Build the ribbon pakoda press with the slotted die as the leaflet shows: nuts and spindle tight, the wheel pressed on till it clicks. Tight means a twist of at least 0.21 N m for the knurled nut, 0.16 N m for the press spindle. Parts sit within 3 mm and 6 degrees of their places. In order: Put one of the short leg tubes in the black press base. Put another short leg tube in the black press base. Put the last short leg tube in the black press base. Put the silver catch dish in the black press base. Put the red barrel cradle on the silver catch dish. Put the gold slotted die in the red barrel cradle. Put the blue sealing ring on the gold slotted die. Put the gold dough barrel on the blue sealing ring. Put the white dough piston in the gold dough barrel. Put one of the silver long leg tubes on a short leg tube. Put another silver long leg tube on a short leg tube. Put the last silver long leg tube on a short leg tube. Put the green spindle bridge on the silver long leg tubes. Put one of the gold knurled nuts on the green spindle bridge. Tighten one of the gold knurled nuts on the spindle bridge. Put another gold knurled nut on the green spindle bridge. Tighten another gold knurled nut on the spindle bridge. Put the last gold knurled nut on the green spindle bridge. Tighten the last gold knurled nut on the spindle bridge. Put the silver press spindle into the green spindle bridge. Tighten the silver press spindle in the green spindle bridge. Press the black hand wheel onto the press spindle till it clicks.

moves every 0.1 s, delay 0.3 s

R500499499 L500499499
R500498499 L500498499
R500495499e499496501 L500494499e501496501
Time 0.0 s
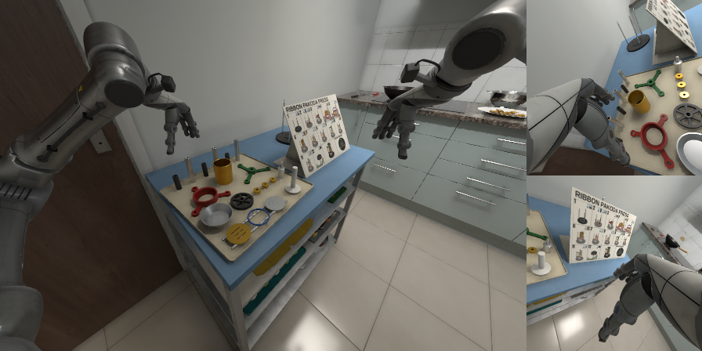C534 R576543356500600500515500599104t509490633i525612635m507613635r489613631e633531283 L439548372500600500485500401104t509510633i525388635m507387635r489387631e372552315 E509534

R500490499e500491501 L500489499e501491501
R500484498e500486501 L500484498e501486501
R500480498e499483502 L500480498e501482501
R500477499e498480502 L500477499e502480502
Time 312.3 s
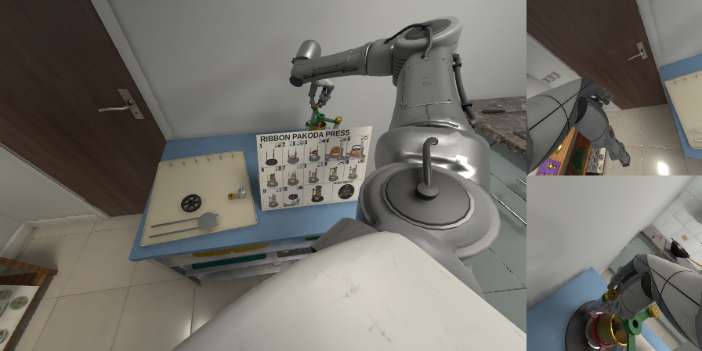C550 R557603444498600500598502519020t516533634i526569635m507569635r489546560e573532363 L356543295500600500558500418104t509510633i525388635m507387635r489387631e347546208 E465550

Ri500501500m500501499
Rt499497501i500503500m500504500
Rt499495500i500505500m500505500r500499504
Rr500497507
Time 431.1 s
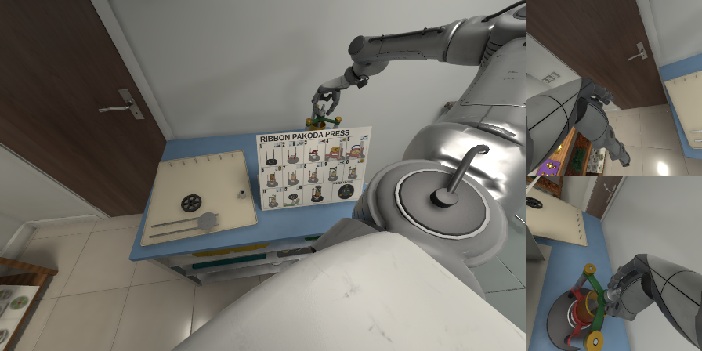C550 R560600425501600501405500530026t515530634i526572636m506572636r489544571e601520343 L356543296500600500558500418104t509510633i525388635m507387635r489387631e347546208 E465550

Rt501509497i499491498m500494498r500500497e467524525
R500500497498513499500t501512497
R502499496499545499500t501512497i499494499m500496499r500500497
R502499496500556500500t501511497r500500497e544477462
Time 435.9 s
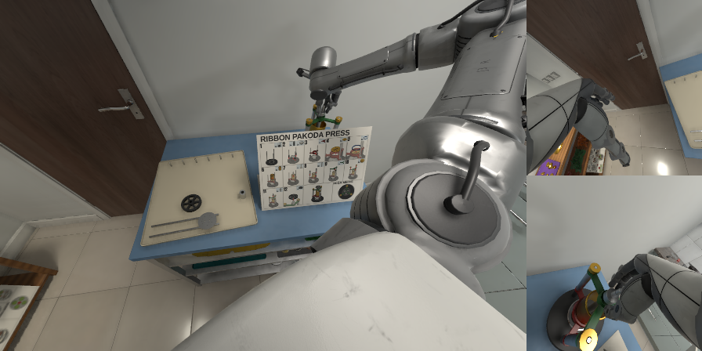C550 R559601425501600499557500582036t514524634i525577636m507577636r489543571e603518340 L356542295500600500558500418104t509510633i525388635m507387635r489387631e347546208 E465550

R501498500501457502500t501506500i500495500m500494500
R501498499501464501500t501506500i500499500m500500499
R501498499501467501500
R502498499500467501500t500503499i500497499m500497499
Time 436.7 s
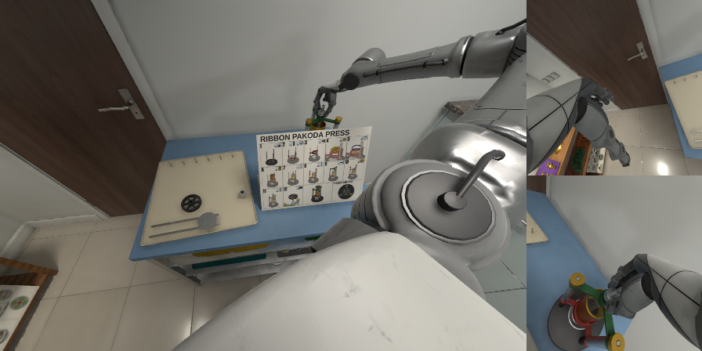C550 R560601426500600500436500577025t515531635i526572636m507572636r489543571e610518333 L356543296500600500558500418104t509510633i525388635m507387635r489387631e347546208 E465550

R501498497499527499500t500509498i499495499m500496499r500500497
R500498497500532500500t500510497i499494498r500500497
R499498497501533500500t500510497i499493498m499494498r500501497
R498498498501534500500t500510497r500501497
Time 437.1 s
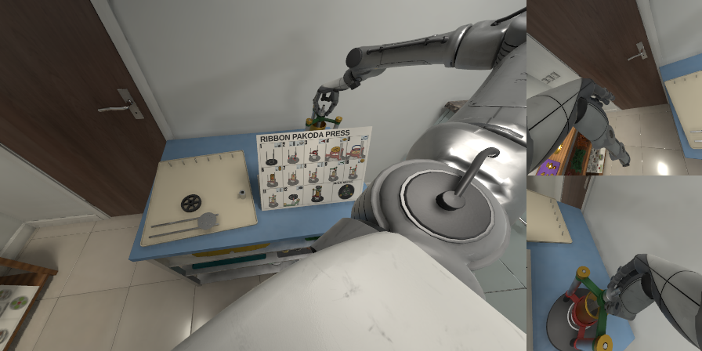C550 R560601425501600500430501572023t515531634i526571636m507570635r489544567e610519332 L356543295500600500558500418104t509510633i525388635m507387635r489387631e347546208 E465550

R499498498501534501500t500510498r500501497
R499498498501541500500t500510497m500495498r500501497
R499498498500551500500t500510497
R498498499501556499500t500510497r500501499
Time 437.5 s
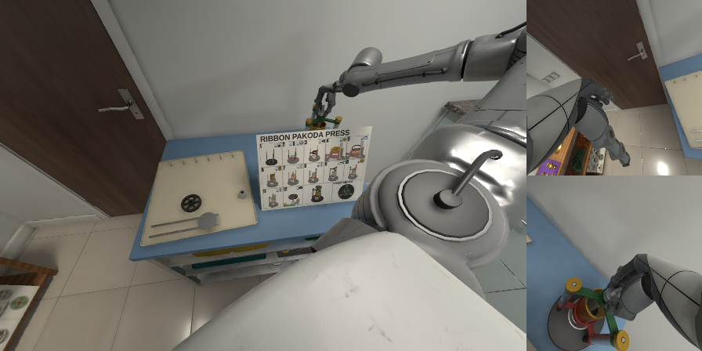C550 R560601425500600499472501596023t515531634i526570636m507569635r489544563e612519330 L356542296500600500558500418104t509510633i525388635m507387635r489387631e347546208 E465550

R498498499501558499500t500510497r500501499e465497535
R499498499500558499500t500511497
R499497500500558498500t500511498m500496499
R499498500500558498500t500511497e450499537
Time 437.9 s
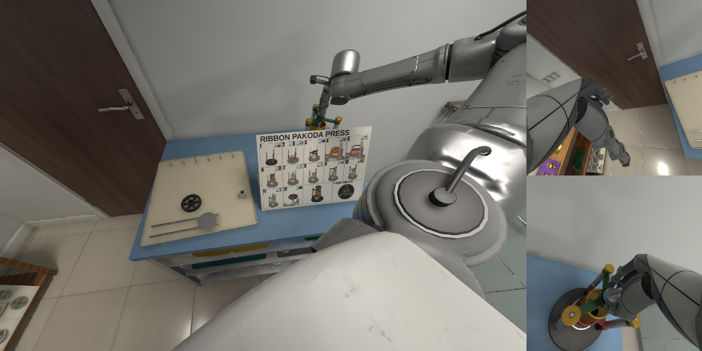C550 R560601425499600499545501589023t515531634i526570635m507569635r489546561e603519340 L356542296500600500558500418104t509510633i525388635m507387635r489387631e347546208 E465550

R500498500500558498500t501512497
R500498499499558498500t501512497e448503530
R500498499499558499500t501511497i499496499m500497499
R500497500500558499500t500505499i499498500m500499500e453512523
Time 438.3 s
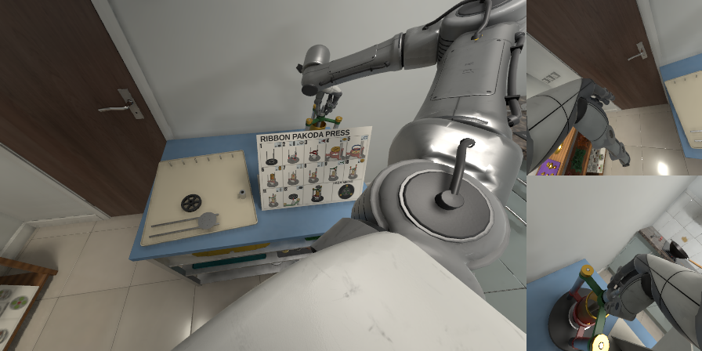C550 R560601425498600500597501525023t515530634i526569635m507569635r489546560e585519354 L356543296500600500558500418104t509510633i525388635m507387635r489387631e347546208 E465550

R501498499499557498500t500499500i500499500m500500499
R501498499499541498500i500501500m500501500e464513514
R501498499500518499500t500499500
Rt500499500i500502500m500501500
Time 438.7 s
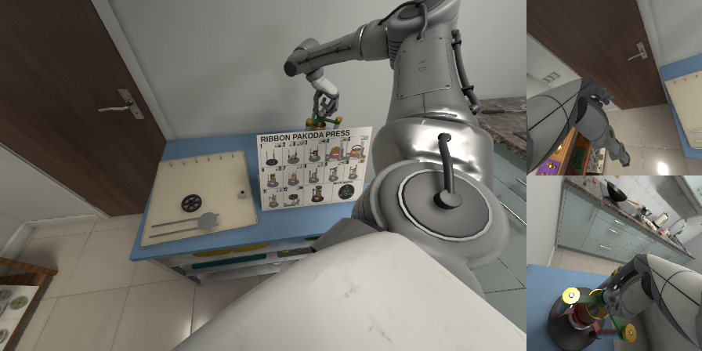C550 R560601425499600500583501444023t515530634i526570636m507569636r489546560e568523362 L356543295500600500558500418104t509510633i525388635m507387635r489387631e347546208 E465550

Rt500498500i500502500m500502500
R500499498t499495500i500505500m500506500r500499502
Ri500505500m500506500r500499506
Rt500498500r500499506
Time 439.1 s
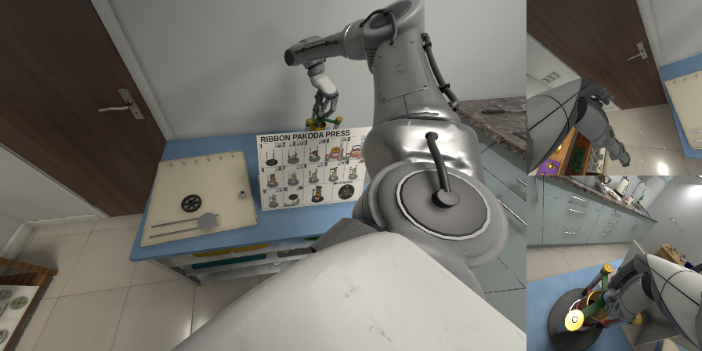C550 R560601425500600500565500424027t515528634i526571636m507571635r489546560e564524364 L356543295500600500558500418104t509510633i525388635m507387635r489387631e347546208 E465550

R500498499500493500500r500499506
R501498498500472500500r500499505
R501498498500452500500i499500500r500499505
R501498498500443500500e532484483
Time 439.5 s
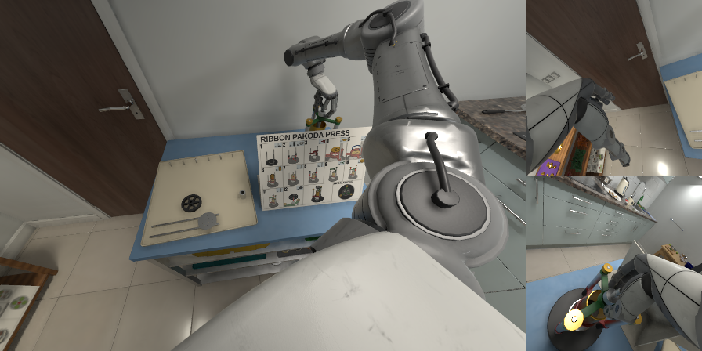C550 R560601425500600500566500425036t514524634i526576636m507577635r489545566e564523364 L356543295500600500558500418104t509510633i525388635m507387635r489387631e347546208 E465550

R500499498500442500500
R499499498500442500500
R500499498500442501500
R500499498501441501500e546500470
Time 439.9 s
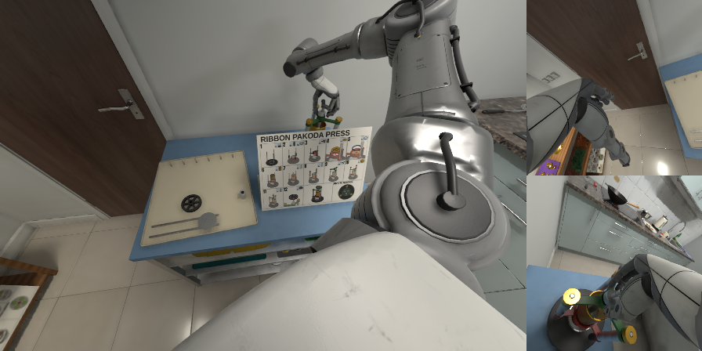C550 R560601426500600499599500485036t514524634i525577636m507577635r489544571e578517357 L356542295500600500558500418104t509510633i525388635m507387635r489387631e347546208 E465550

R500499498501442502500
R500499498500442502500
R501499498500441501500t500503500i500497500m500497500
R501499498501441502500t501505500i500495500m500495500
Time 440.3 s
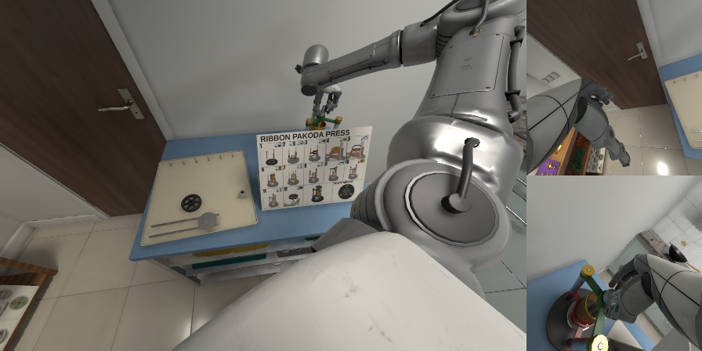C550 R560601425501600499576500565036t514524634i525576636m507577635r489544571e598517344 L356542295500600500558500418104t509510633i525388635m507387635r489387631e347546208 E465550

R501498498501445502500i500494500m500495500
R502498499501455502500t501504500i500494500m500495500
R502498500501463502500t501504500i500499500m500500499
R501498499500466501500t501504500m500501499
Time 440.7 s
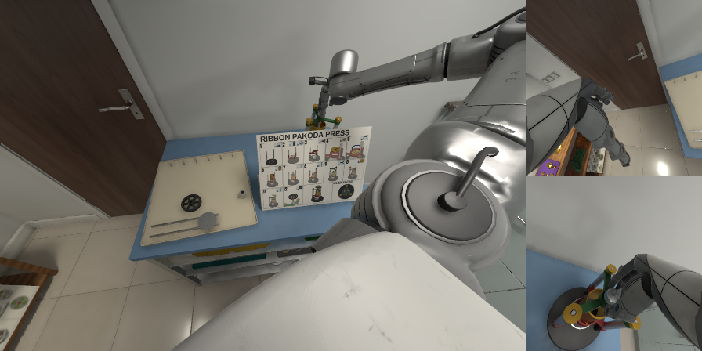C550 R559601425502600498500502600029t515528634i525573636m507573635r489544571e610519332 L356543296500600500558500418104t509510633i525388635m507387635r489387631e347546208 E465550

R501498499500467501500t500501500i500497499m500499500
R501498499500468501500t500504499i500493499m500495500r500500499
R500498499500468500500t500508498i499490498m500493499r500500497
R499497498500474500500t500510497i499490497m500494498
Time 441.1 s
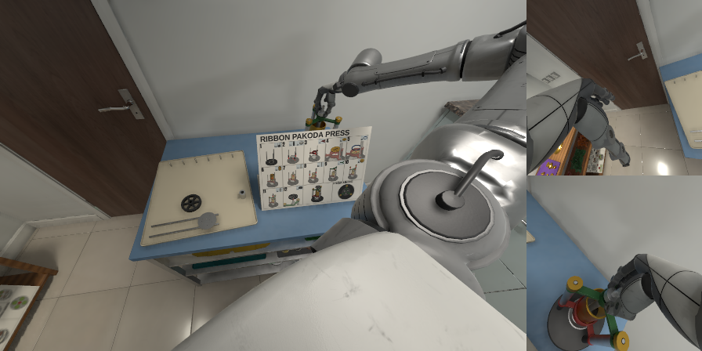C550 R560601425501600499446501584026t515531634i525573636m507573635r489544571e611519331 L356543296500600500558500418104t509510633i525388635m507387635r489387631e347546208 E465550

R500498498499497500500t501511497i498490497m500494498r500500497
R501498498499520500500t501511497i499491498r500500497
R501497497500530500500t501511497r500500497
R500498497501532500500t501511497r500500497
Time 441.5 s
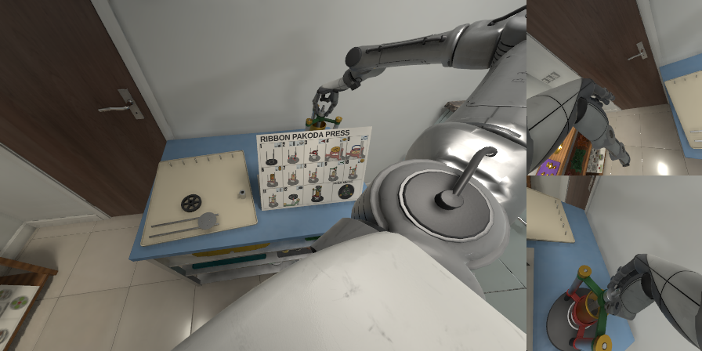C550 R560601425500600500419500558022t515531634i526570636m507569635r489544568e608518335 L356543296500600500558500418104t509510633i525388635m507387635r489387631e347546208 E465550

R499498498501533500500t501510497r500501497
R499498498501533500500t501510497r500501497
R499498498501535500500t501511497r500501497
R499498498501544500500
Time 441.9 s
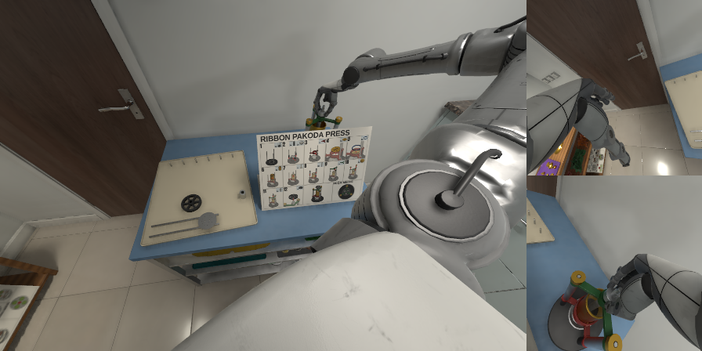C550 R560601425501600499450501587022t515532634i527570636m507570635r489544565e612519330 L356542295500600500558500418104t509510633i525388635m507387635r489387631e347546208 E465550

R499498498501553500500
R499498499501558499500t501511497r500501499
R499498499501559499500e464498536
R499498499501559499500
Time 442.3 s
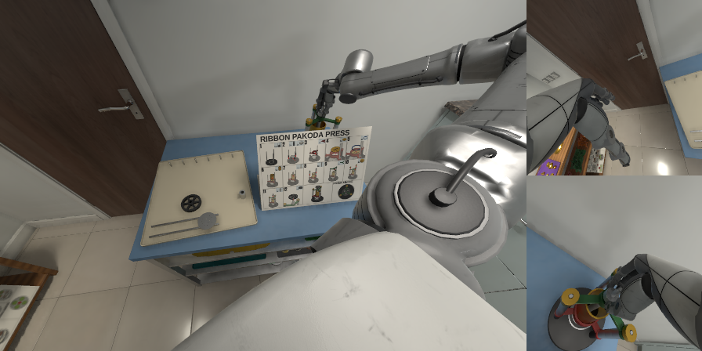C550 R560601425500600499507501600022t515532634i527570636m507570635r489545562e609520334 L356542296500600500558500418104t509510633i525388635m507387635r489387631e347546208 E465550

R499498499500558498500
R499498499499559498500
R500498499499559498500e446501534
R500498499500559498500
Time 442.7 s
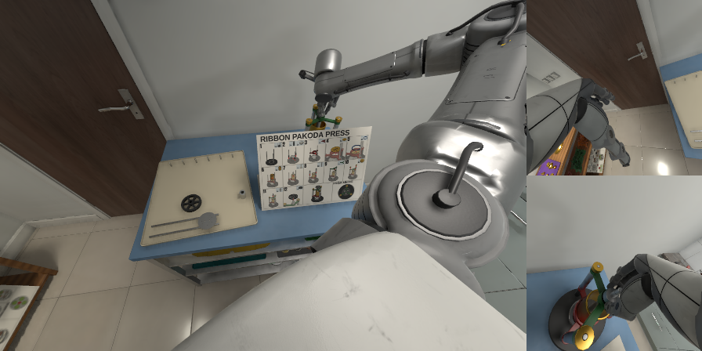C550 R560601425498600500581501559022t515531634i527569636m507569635r489546561e594519348 L356543296500600500558500418104t509510633i525388635m507387635r489387631e347546208 E465550

R500497499500558498500t501509498i499495498m500497499e450508526
R500498499500558499500t500503500i500498500m500499500
R500498499500555499500t500500499i500501500m500501500e454513520
R500498499499535499500t500499500
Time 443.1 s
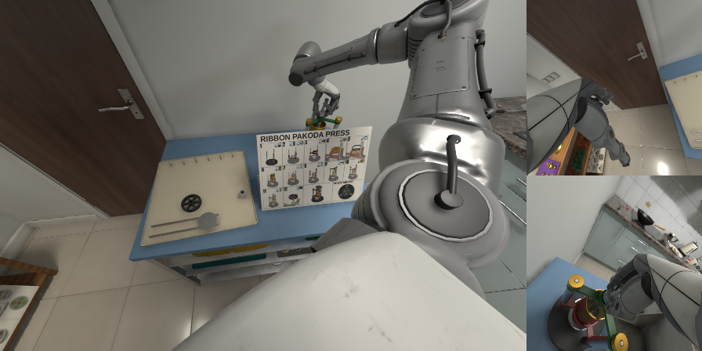C550 R560601425499600500597501477022t515530634i526569636m507568635r489546561e575521359 L356543295500600500558500418104t509510633i525388635m507387635r489387631e347546208 E465550

R500497500500513499500i500502500m500501500
Rt500499500m500501500
Rt500498500i500503500m500503500
R500499498t499495500i499507500m500506500r500499503
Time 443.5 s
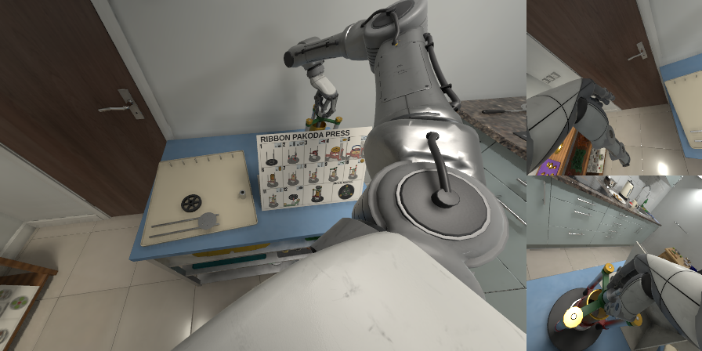C550 R560602425500600500565500424026t515528634i527570636m507570635r489546561e564524364 L356543295500600500558500418104t509510633i525388635m507387635r489387631e347546207 E465550

Rr500499506
Rt500498500i499504499r500499506
R500498499500494500500i500500499r500499506
R501498498500474500500r500499505e509490495
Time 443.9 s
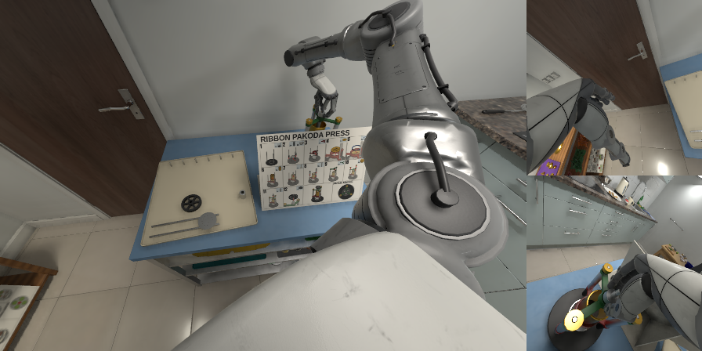C550 R560602425500600500565500424033t514525634i526575636m507575635r489545562e564524364 L356543295500600500558500418104t509510633i525388635m507387635r489387631e347546208 E465550

R501498498500456500500
R500498497500448500500
R500499498500447500500
R500499498500447500500e536491480
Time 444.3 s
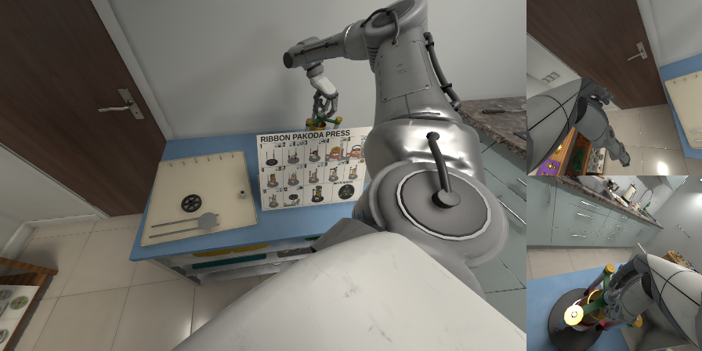C550 R560601425500600500582500443036t514524634i526577635m507577635r489544570e569520361 L356543295500600500558500418104t509510633i525388635m507387635r489387631e347546207 E465550

R500499498500447501500
R500500498500446501500
R501500498501446501500
R501499498501447501500
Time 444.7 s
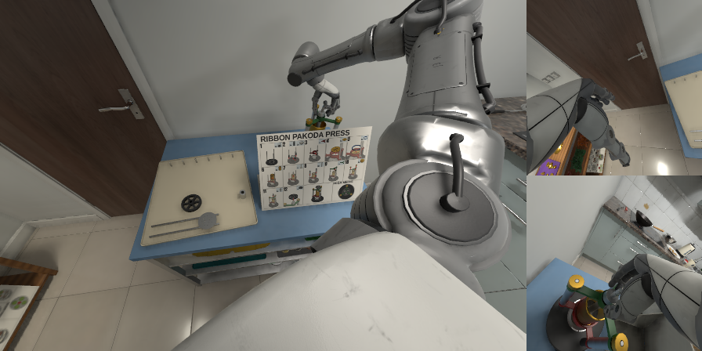C550 R560601425501600499598499518036t514524634i526577635m507577635r489544571e585516353 L356543295500600500558500418104t509510633i525388635m507387635r489387631e347546208 E465550

R501499498501447502500
R501499499500447502500
R501498499500448501500t500502500i500498500m500497500
R501498499501452501500t501504500i500496500m500495500
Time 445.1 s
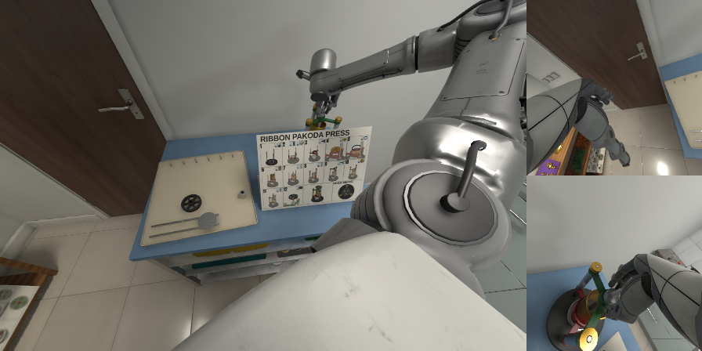C550 R559601425501600499556500583036t514524634i526577635m507577635r489544571e603518340 L356543295500600500558500418104t509510633i525388635m507387635r489387631e347546208 E465550

R502499498501456502500t501504500m500495500
R502498499500460502500t501504500i500496500m500495500
R502497500500465501500t501503500i500496500m500499499
R501498500500468501500t501503500i499496500m500499499
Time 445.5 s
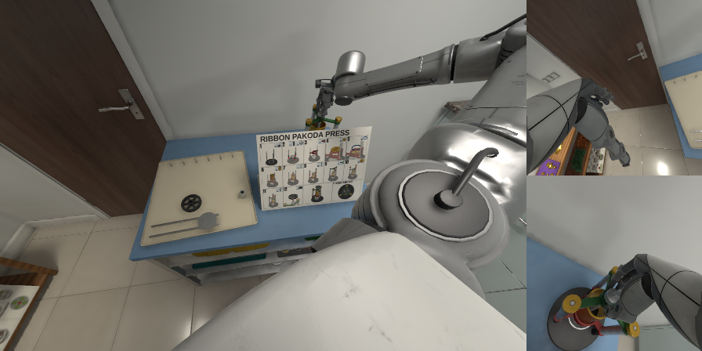C550 R559602425502600499486501599031t515527634i526574635m507573636r489544571e611519331 L356543296500600500558500418104t509510633i525388635m507387635r489387631e347546208 E465550

R501498499500468501500t501503500i499500500
R500498498500467500500t500501500
R499498498500467500500t500502499i500496499m500498499
R499498498500475501500t500506499i500493499m500496499r500500498
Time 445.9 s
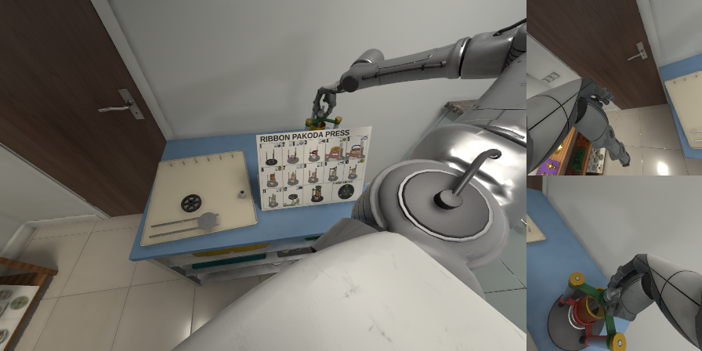C550 R560602426501600499438501579026t515530634i526572636m507572635r489544571e610519333 L356543296500600500558500418104t509510633i525388635m507387635r489387631e347546208 E465550

R500498498499500500500t501510497i499493498m500495498r500500497
R501499498499523499500t501511497i499495499m500496499r500500497
R501498498500532500500t501511497i499495499m500496499r500500497
R500498498501533500500t501510498i499494499r500500497
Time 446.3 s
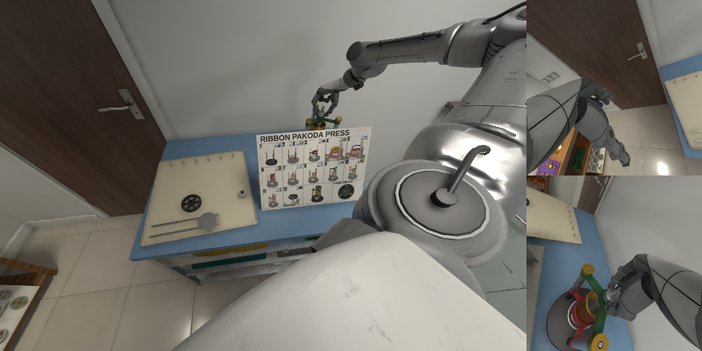C550 R560602426500600500413500550024t515531634i526571635m507571635r489544570e606519336 L356543296500600500558500418104t509510633i525388635m507387635r489387631e347546208 E465550

R499498498501533500500t500509498r500500497
R498498498501533500500t501510497i499493498r500501497
R499498498501536500500t501510497r500501497
R499498498501541500500
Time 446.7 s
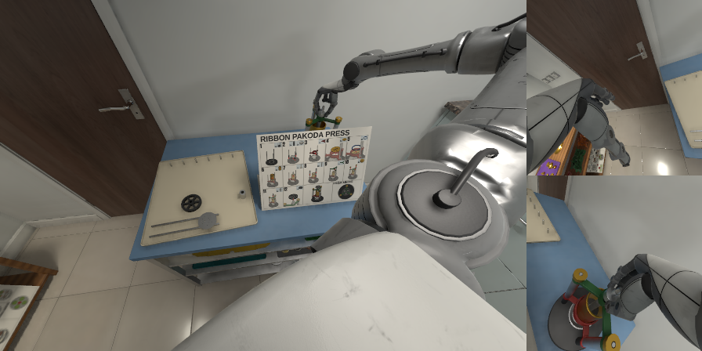C550 R560602426501600499445501583023t516532634i526571636m507571635r489544566e611519331 L356542296500600500558500418104t509510633i525388635m507387635r489387631e347546208 E465550

R499498499501545500500t501510498r500501497
R499498499501549500500
R499498499501553499500
R499498499500554498500
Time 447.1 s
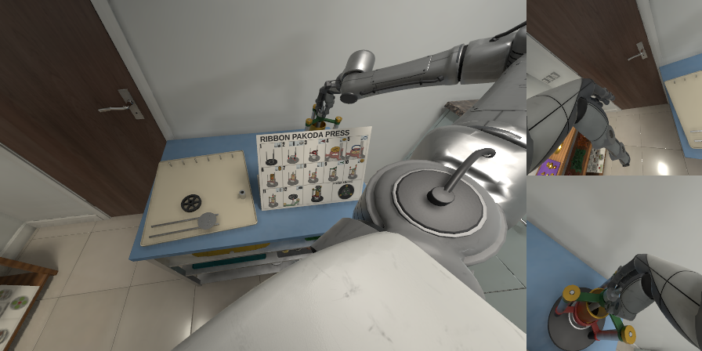C550 R560602425500600499498501600023t516532634i526571635m507570635r489545563e610520333 L356543296500600500558500418104t509510633i525388635m507387635r489387631e347546208 E465550

R499498499500554498500
R500498499500554498500e457501535
R500498499500554499500
R500498500499554499500t501512497i498495499r500501500e452501531
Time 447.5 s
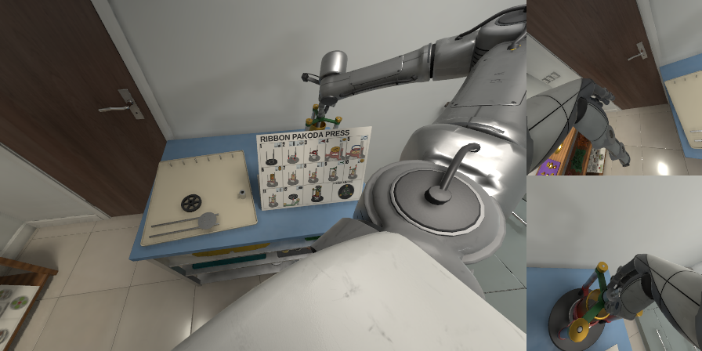C550 R560602425499600500568501574023t515531634i527570635m507570635r489546561e599521345 L356543296500600500558500418104t509510633i525388635m507387635r489387631e347546208 E465550

R500499499499554498500
R500498499499554498500
R501499498499554499500t501506498i500498499m500498499e456511523
R501499498499554499500t500501500i500499500m500499500r500499500e452507520
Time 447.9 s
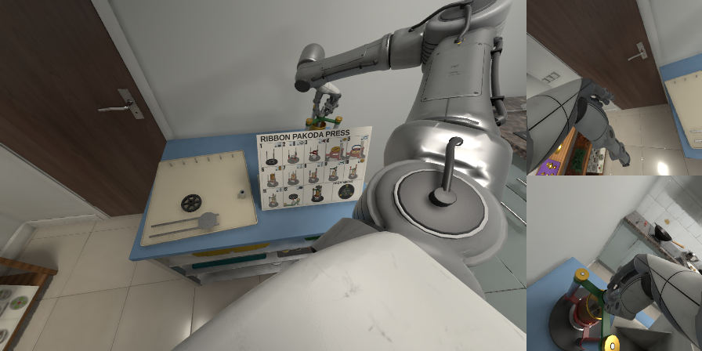C550 R560601426498600501600502504023t515531634i526570635m507570635r489546561e582521356 L356542296500600500558500418104t509510633i525388635m507387635r489387631e347546208 E465550

R500498498499544499500t500499500i500501500m500501500e456505516
R500498498499522499500
R500498498t500499500i500501500m500501500
R501498498500501500500i500501500m500501500
